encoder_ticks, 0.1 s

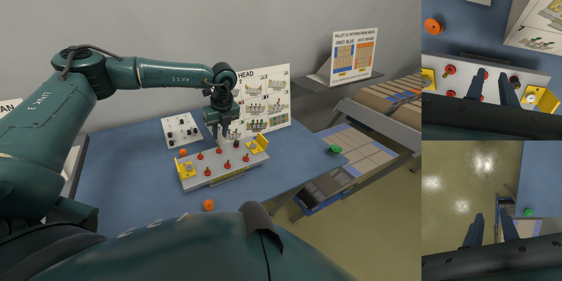R joints 120 73 -92 100 -76 115 -110, 391 -401 1162, 0 0 -100, 64 77 0, 29. L joints 98 26 -100 92 -83 83 100, 480 86 980, 1 0 -100, 58 -82 1, 26. Torso joints 410. Base. Head 15 46. Camera 107 21 1339, 67 18 -72, 26 -97 0
3413,2875,1004,3181,1187,3353,792,29,3162,2346,908,3096,1100,2989,3186,26,410,0,0,2048,2219,2572

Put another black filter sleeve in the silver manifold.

3413,2875,1003,3181,1187,3353,792,29,3164,2391,900,3113,1101,2993,3260,26,410,0,0,2048,2219,2572
